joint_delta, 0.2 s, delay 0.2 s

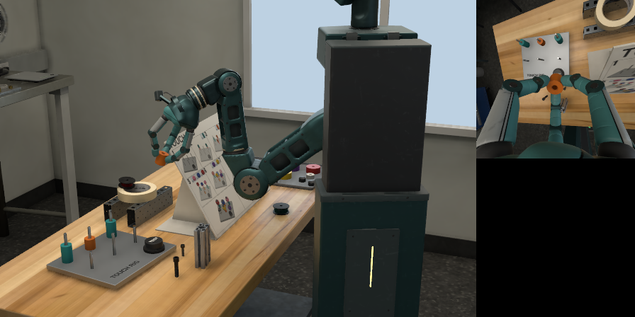R joints -78 43 130 28 -108 165, 117 479 262, 0 46 -89, 41 -81 -42, 22, tips 0 -20 152, 16 9 152, -17 10 152. Torso joints 576. Base. Camera -1526 315 780, 95 -1 -31, -2 -100 -1

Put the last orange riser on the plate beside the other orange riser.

R412524268418601493485t500512494i486491492m514490492 B500500500
